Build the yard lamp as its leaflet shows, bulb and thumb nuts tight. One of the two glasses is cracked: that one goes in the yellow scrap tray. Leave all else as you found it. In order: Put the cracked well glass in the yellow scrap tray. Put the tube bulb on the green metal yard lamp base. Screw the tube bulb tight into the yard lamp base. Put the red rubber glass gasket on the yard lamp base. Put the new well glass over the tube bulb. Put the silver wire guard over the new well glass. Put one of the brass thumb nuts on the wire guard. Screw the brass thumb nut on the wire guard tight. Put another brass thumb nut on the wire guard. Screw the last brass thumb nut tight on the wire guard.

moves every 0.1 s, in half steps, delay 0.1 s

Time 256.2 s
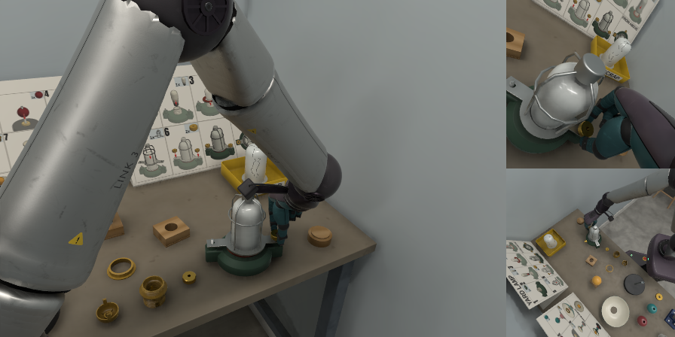C530 R522625402500600500482500598011t513527625i516562626m507544570r490541562l479540557e486509333

Rt501495500i499505500
Rt497497500i503503500
Rt491501500i510500500
Rt486505500i514495500
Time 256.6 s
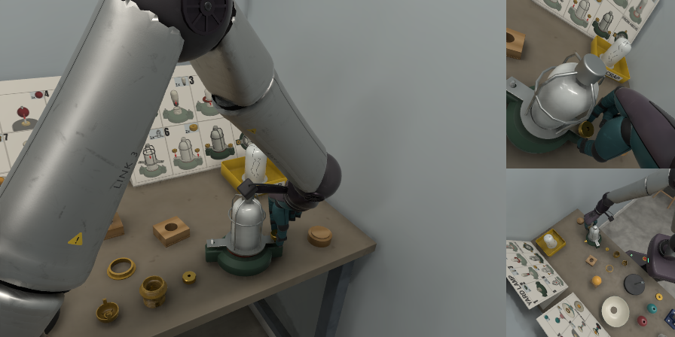C530 R522625401500600500482500598018t513523625i517567626m507544570r490541562l479540557e486509333

Rt486508500i513493500
Rt493508499i506492499
Rt502510499i499491498
Rt508511499i494489497
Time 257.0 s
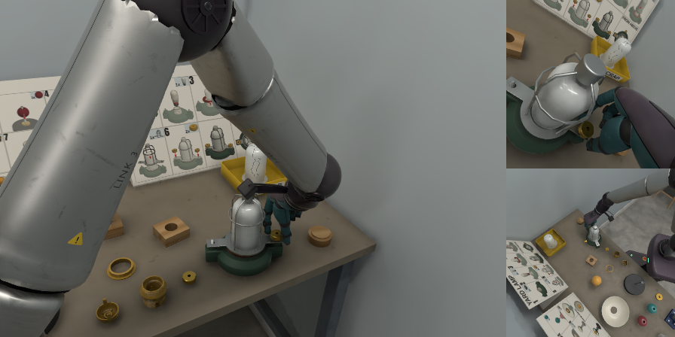C530 R522625401500600500482500598006t499531625i531559626m507544570r490541562l479540557e486509333

Rt509507500i494492498
Rt509505500
Ri495493498
Rt509504499i494494497
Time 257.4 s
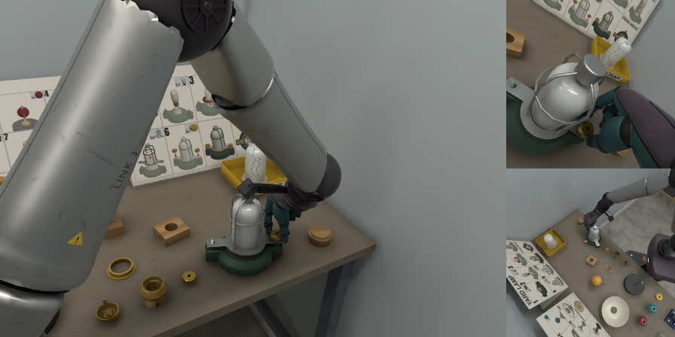C530 R522625402500600500482500598003t503533625i528558626m507544570r490541562l479540557e486509333

Rt510505499i494494497
Rt511505498i494493497
Rt511507498i494493497
Rt510508498i494492497
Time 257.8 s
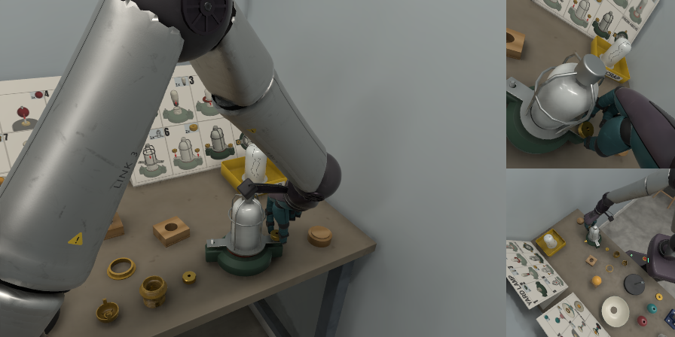C530 R522625402500600500482500598008t507529625i522561626m507544570r490541562l479540557e486509333

Rt509509498
Rt504499500i496501500
Rt502497500i498503500
Rt501495500i499505500
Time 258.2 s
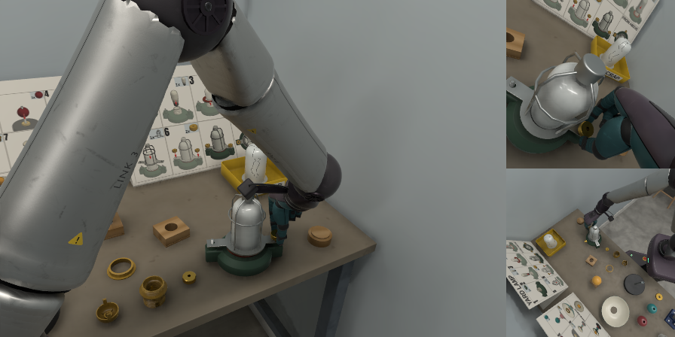C530 R522625401500600500482500598012t514526625i516563626m507544570r490541562l479540557e486509333

Rt499496500i502504500
Rt493499500i507501500
Rt488504500i513497500
Rt486507500i514493500
